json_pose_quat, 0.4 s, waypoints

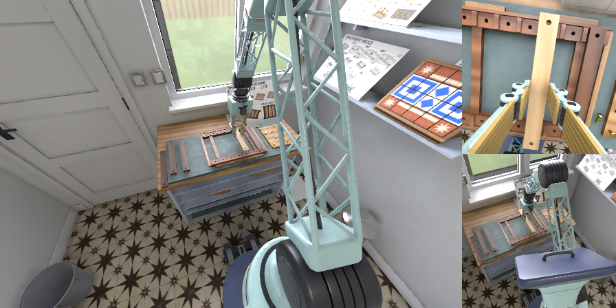R 776 -104 107, 0 2 -100, 0 -100 -2, 35. Camera 55 185 749, 64 -21 -74, -32 -95 0
{"arm": {"position": [0.776, -0.104, 0.107], "rotation": [0.008, -1.000, -0.001, -0.001], "gripper": 0.035}}

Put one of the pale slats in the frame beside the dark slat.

{"arm": {"position": [0.776, -0.162, 0.092], "rotation": [0.000, -1.000, 0.000, 0.000], "gripper": 0.000}}
